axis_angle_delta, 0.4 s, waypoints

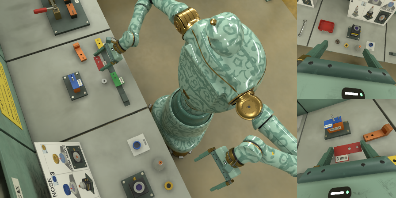R 474 -367 83, 82 -9 -57, -10 -99 0, 84. L 383 371 327, 65 -2 -76, -8 -100 -4, 110. Base. Camera 727 308 1376, -27 -27 -93, -86 50 11

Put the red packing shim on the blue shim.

right position: 12.5 3.5 3.2; rotation: 0.16 -0.69 0.70 0.9; gripper: 7.1
left rotation: -0.82 -0.28 -0.50 0.1
base: 0.0 0.0 0.0
